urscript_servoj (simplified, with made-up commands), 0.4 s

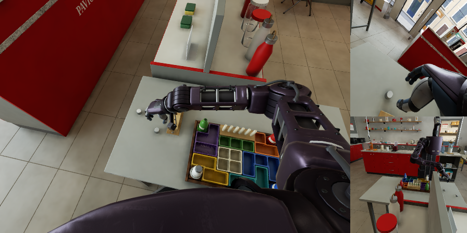R joints 58 35 -90 109 46 -46 22, 423 16 130, 0 0 -100, 50 87 0, 44, tips 13 11 104, 20 68 105, 5 68 105, -8 34 55, -18 33 50. Torso joints 846. Base. Camera 117 -7 699, 48 -7 -88, -15 -99 0
servoj([1.0115, 0.6164, -1.5757, 1.8937, 0.7983, -0.7995, 0.3808])
rq_move(115)
set_thumb([0.013, 0.011, 0.104])
set_index([0.020, 0.068, 0.105])
set_middle([0.005, 0.068, 0.105])
set_ring([-0.008, 0.034, 0.055])
set_little([-0.018, 0.033, 0.050])
set_torso([0.846])
set_base([0.000, 0.000, 0.0000])

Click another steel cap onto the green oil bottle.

servoj([1.0102, 0.6189, -1.5750, 1.8985, 0.7946, -0.8004, 0.3833])
rq_move(113)
set_thumb([0.013, 0.010, 0.104])
set_ring([-0.009, 0.034, 0.056])
set_little([-0.018, 0.033, 0.049])
set_base([0.009, 0.018, -0.0106])
